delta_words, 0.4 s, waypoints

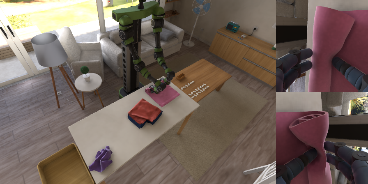R 226 1315 1239, -53 47 71, -28 -88 38, 10, tips 0 -16 145, 12 10 147, -12 11 147. L 370 1313 1345, -43 72 54, 45 69 -57, 32, tips 0 25 145, 12 -24 147, -12 -23 147. Base. Camera 2140, 4 75 66, 100 -5 0

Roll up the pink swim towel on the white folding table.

R right 0 tipaway 0 close 10t500503499i500496499m500495498 L up 8 tipnear 6 tipright 5 open 5t500503501i500497500m500497500 B500500500
